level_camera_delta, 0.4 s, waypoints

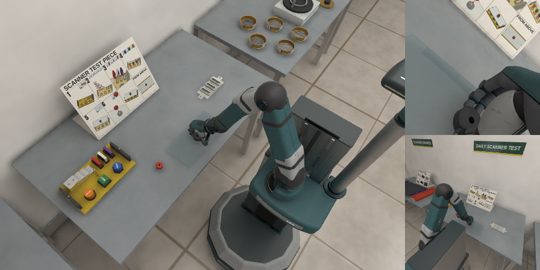R 33 1275 795, 0 100 0, -73 0 68, 29, tips 15 24 124, 22 67 125, 4 70 125. Base. Camera 1301, 4 85 53, 100 -5 0

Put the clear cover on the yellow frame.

R497477501500500500485t502525492i499484495m500490497 B500500500
